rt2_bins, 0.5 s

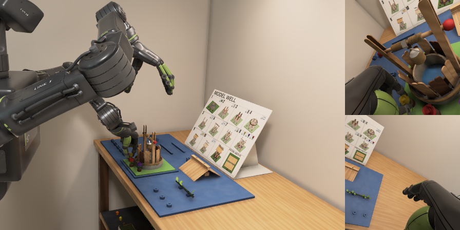R 426 8 393, 0 0 -100, 100 0 0, 96, tips 15 -12 123, 21 106 124, 4 106 125, -13 107 122, -28 104 102. L 394 378 48, 3 8 -100, -67 -74 -8, 4, tips 17 -33 124, 16 -60 126, 7 -45 63, -10 -43 56, -22 -41 51. Base. Camera 329 -1023 601, 16 95 -26, 99 -15 4

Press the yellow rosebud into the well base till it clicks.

0 128 128 128 128 128 128 0 128 128 128 128 128 128 128 128 128 128 128 128 128 128 128 128 128 132 128 128 128 255 128 128 128 128 128 128 128 128 128 128 128 128 128 128 128 128 128 128
